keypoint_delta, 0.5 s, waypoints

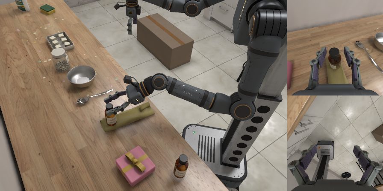R -54 753 1224, 0 100 0, 22 0 98, 106. L -131 744 626, -88 42 -21, -23 0 97, 56. Camera 1768, 1 73 68, 100 -1 0

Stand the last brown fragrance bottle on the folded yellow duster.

R500500500499500495501500504 L514489504499500505502500494
